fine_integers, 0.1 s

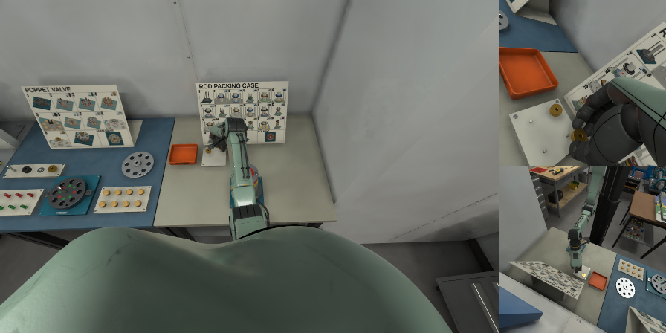R 522 500 81, 0 0 -100, 41 91 0, 17, tips 20 37 148, 31 73 150, 8 73 149, -13 52 67. Base. Head 34 58. Camera 88 39 888, 44 30 -85, 56 -83 0
52221,49988,8078,6508,30704,-5,1721,1955,3669,14787,3134,7253,14969,791,7346,14933,-1350,5220,6693,0,0,0,5984,10106

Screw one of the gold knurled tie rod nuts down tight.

52142,49945,10562,6503,30707,-15,245,2226,5944,14053,2903,6065,14569,713,6267,14471,-1347,5224,6684,2,0,-3,5959,10104
